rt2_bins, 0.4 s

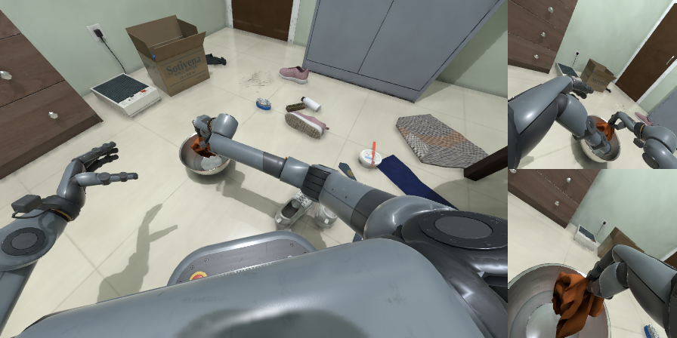R 689 100 214, 28 22 -93, 78 51 36, 0, tips 14 39 123, 24 50 125, 6 51 126, -13 47 121. L 448 274 389, 54 -76 -35, -83 -55 -9, 96, tips 17 13 122, 29 -106 123, 6 -107 125, -18 -107 121. Camera 120 -14 748, 54 -11 -83, -20 -98 0

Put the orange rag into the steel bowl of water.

0 127 129 79 126 129 126 255 128 128 128 128 128 128 128 128 128 128 128 128 128 128 128 128 128 128 0 128 128 128 128 128 128 128 128 128 128 128 128
